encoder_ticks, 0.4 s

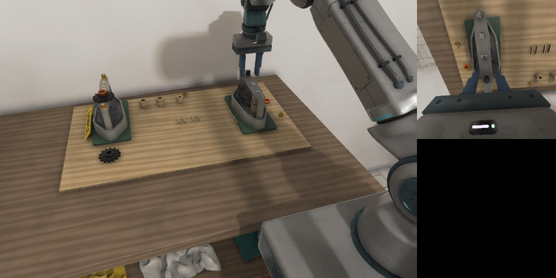R joints -19 49 -27 73 23 63 -8, 683 43 153, 0 0 -100, 5 100 0, 38. Torso joints 555. Base. Camera -132 403 613, 74 -20 -64, -27 -96 -1
1828,2610,1738,2883,2312,2760,1962,38,555,0,0,2048

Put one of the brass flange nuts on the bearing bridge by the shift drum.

1836,2694,1702,2659,2372,2968,2300,38,555,0,0,2048
